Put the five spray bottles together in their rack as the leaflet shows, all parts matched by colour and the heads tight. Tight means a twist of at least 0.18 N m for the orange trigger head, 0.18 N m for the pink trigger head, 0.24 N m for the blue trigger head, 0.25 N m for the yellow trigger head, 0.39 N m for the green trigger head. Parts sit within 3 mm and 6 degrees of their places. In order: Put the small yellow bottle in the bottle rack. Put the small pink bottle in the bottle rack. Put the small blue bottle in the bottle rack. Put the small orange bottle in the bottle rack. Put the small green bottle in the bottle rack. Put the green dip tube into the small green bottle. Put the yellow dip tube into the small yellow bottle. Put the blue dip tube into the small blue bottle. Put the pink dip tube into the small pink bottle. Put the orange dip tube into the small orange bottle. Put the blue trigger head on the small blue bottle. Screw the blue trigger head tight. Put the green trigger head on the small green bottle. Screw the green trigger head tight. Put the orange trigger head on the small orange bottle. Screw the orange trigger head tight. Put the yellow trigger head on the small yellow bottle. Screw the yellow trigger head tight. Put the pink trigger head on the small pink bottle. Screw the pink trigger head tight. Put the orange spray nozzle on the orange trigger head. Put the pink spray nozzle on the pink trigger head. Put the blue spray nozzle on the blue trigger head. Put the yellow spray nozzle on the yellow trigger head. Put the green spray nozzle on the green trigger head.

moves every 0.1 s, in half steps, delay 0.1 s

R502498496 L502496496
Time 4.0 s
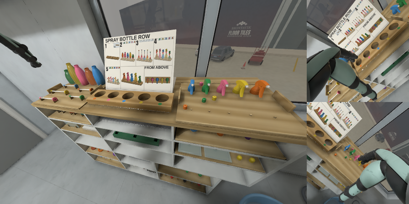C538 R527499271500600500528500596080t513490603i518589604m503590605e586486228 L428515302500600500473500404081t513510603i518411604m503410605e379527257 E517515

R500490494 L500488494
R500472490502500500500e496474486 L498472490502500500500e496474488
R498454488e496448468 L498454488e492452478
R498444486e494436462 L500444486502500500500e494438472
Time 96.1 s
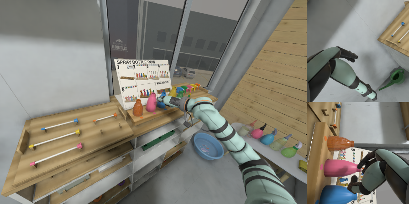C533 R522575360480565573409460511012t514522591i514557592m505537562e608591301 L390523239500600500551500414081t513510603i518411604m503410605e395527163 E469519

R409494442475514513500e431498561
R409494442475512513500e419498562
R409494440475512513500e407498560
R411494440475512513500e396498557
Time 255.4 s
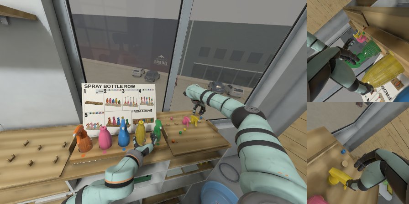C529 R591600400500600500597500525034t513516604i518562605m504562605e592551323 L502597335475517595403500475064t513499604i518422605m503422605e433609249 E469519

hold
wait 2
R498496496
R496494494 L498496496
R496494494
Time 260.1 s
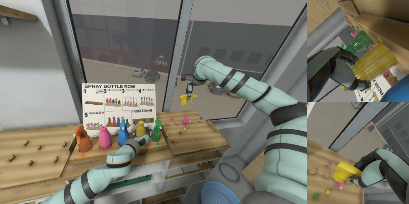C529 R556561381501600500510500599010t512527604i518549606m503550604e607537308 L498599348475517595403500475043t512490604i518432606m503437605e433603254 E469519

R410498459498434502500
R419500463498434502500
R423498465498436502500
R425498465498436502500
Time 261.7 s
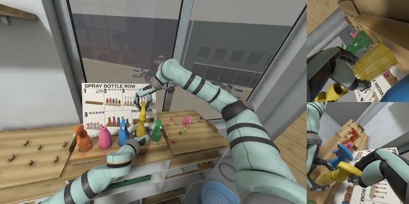C529 R498569352500600500400500492010t512527604i518549606m503550604e583547327 L499599348475517595403500475043t512490604i518432606m503437605e433603253 E469519

hold
R498502496
R498508494502500500500
R498514494
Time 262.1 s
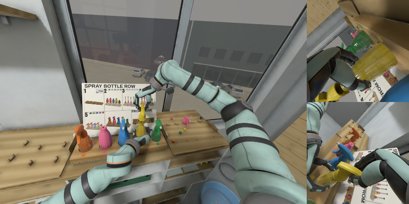C529 R497570352500600500400500492010t512527604i518549606m503550604e583548327 L499599348475517595403500475043t512490604i518432606m503437605e433603254 E469519

R496518492502500498500
R496518492
R498516494
R500512496
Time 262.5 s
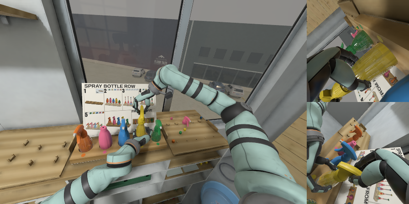C529 R497573351501600501400501492010t512527604i518549606m503550604e584549327 L499599348475517595403500475043t512490604i518432606m503437605e433603254 E469519

R500506498500504500500
R502502498500526500500
R504502498500550500500
R506502498500560500500t504516495i499487495
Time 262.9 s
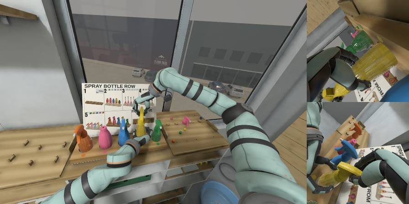C529 R497575351501600501400501506010t512527604i518549606m503550604e587548325 L499599348475517595403500475043t512490604i518432606m503437605e433603254 E469519

R508502498500560500500
R506502498500560498500
R506502498500556498500
R504502498502536500500
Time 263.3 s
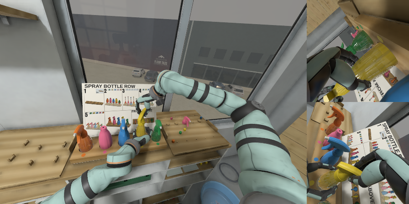C529 R498575351502600500413501549010t512527604i518549606m503550604e589544324 L499599348475517595403500475043t512490605i518432606m503437605e433603254 E469519

Li499512498m501506498
hold
hold
R500498498
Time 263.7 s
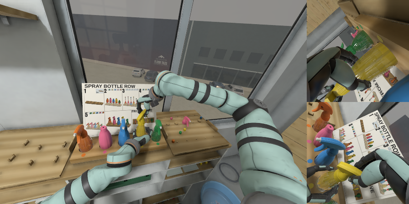C529 R499575351501600501418501558010t513527604i518549606m503550604e589544323 L499599348475517595403500475043t512490605i517433605m504437605e433603254 E469519

hold
R500498498
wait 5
Rt503512496i499490496m501497499 Lt503479496i500514497m500507498
Rt501504499i500497499m500499500 Lt503475495i500516497m500509498
Rt500499500i500501500m500501500
Rt500499500i500501500m499501500 Lt503475495i499517497
Rt500498500i500502500m500502500
Rt500498500i500502500m500503500
R498496496t500494500i500508500m500506500
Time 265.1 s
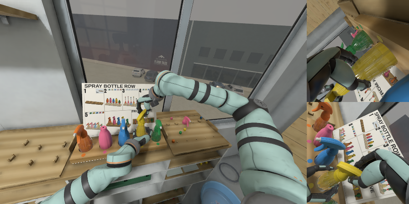C529 R499575351502600501419501558016t513524605i518552606m503553605e589543323 L499599348475517595403500475042t512489604i517433605m504437605e433603254 E469519

Rt500492500i500511499m500509500
Rt500494500
Ri499505500
hold
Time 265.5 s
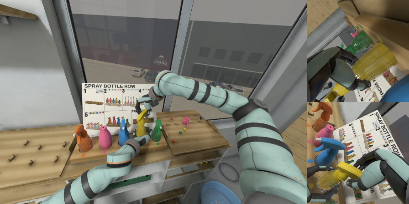C529 R499575351501600501419501558032t512517605i518562605m503562605e589543323 L499599348475517595403500475042t512489604i517433605m504437605e433603254 E469519

hold
R500494498
R500480498
R500466500t500505500i500495500m500498501
R496462502t500506500i500494500m500496501
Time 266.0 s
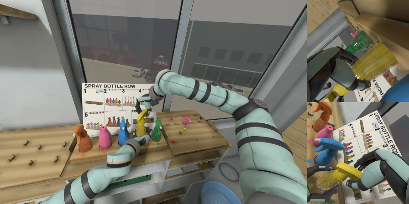C529 R499573351502600501419501558033t512517605i517562606m503562605e589542323 L499599348475517595403500475042t512489604i517433605m504437605e433603254 E469519

R492464508t500506500i500494500m500496500
R487476518500500502500t500505500i500493500m500494500
R485492523t500504500i500493500m500494500
R487504520t500504500i500493500m500495500
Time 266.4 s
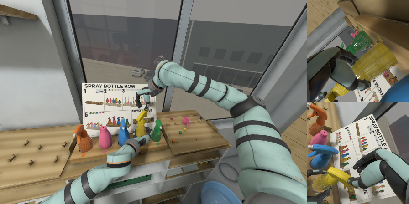C529 R497567355501600500419501558019t513524605i517554606m503556605e585542325 L499599348475517595403500475042t512489604i517433605m504437605e433603254 E469519

R490514512t500504500i500493500m500494500
R496522504t500505500i500493500m500494500
R506526498500498500500t500505500i500493499m500494500
R526518493500492502500t500505500m500494500
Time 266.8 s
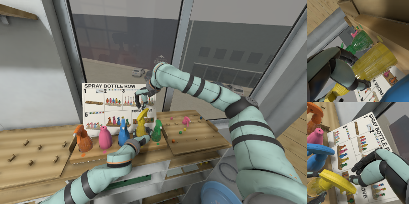C529 R496571357501600500418500558006t513529605i518546606m503549606e585544325 L499599348475517595403500475042t512489604i517433605m504437605e433603254 E469519

R544508488500486500500t500504500m500494499
R549502472500482500500t500504500m500495500
R540498455500482500500t500502499i500498499m500499499
R520498441500480500500t501508497i500493498m501498499
